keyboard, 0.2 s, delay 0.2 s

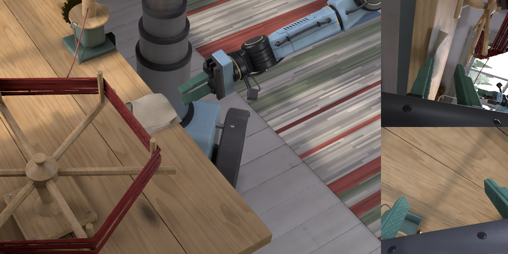R -465 836 1085, 0 100 0, -98 0 21, 110. L 29 1031 1042, -84 18 -52, -15 -98 -11, 30. Camera 1067, 3 74 67, 100 -4 0

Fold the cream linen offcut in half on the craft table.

L> f1 s8 i3 l4
